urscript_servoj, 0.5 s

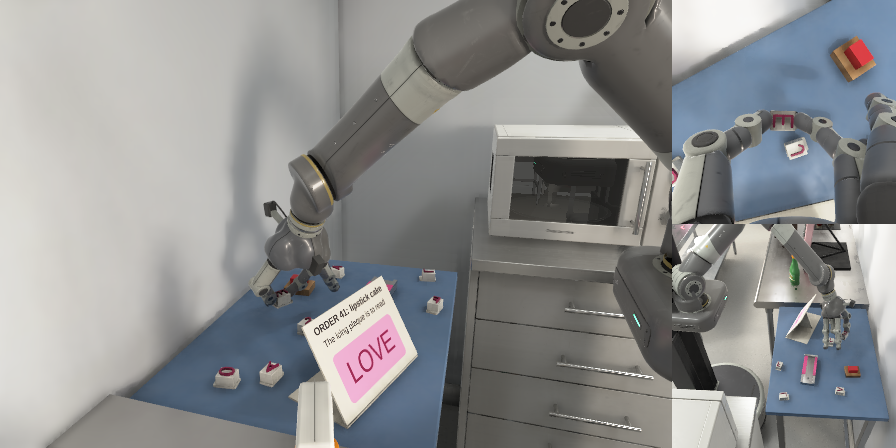R joints -48 51 -53 103 40 28 87, 717 9 77, 42 -26 -87, -49 -87 2, 23, tips 0 -26 175, 30 100 175, 0 21 178, -30 107 171. Torso joints 780. Base. Camera 340 693 454, 34 -89 -30, -93 -35 -2
servoj([-0.8342, 0.8867, -0.9293, 1.8028, 0.6963, 0.4808, 1.5164])
rq_move(216)
set_thumb([0.000, -0.026, 0.175])
set_index([0.030, 0.100, 0.175])
set_middle([0.000, 0.021, 0.178])
set_ring([-0.030, 0.107, 0.171])
set_torso([0.780])
set_base([0.000, 0.000, 0.0000])

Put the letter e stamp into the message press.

servoj([-0.8706, 1.0439, -1.1730, 1.8653, 0.6597, 0.6960, 1.8413])
rq_move(241)
set_thumb([0.000, -0.007, 0.168])
set_index([0.030, 0.100, 0.174])
set_middle([0.000, -0.008, 0.164])
set_ring([-0.030, 0.108, 0.170])
set_base([0.000, 0.000, -0.0002])
